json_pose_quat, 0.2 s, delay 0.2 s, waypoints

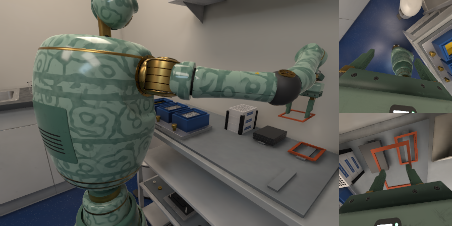R 468 -604 171, 1 -1 -100, -36 -93 1, 55. L 380 345 219, 0 0 -100, 29 -96 0, 110. Base. Camera -368 -533 400, 80 50 -33, 53 -85 1
{"right": {"position": [0.468, -0.604, 0.171], "rotation": [0.006, 0.983, -0.181, 0.006], "gripper": 0.055}, "left": {"position": [0.380, 0.345, 0.219], "rotation": [0.002, -0.989, -0.145, -0.002], "gripper": 0.110}, "base": [0.000, 0.000, 0.000]}

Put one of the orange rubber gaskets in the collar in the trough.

{"right": {"position": [0.478, -0.503, 0.169], "rotation": [0.001, 0.984, -0.178, 0.003], "gripper": 0.060}, "left": {"rotation": [0.002, -0.990, -0.141, -0.005]}}
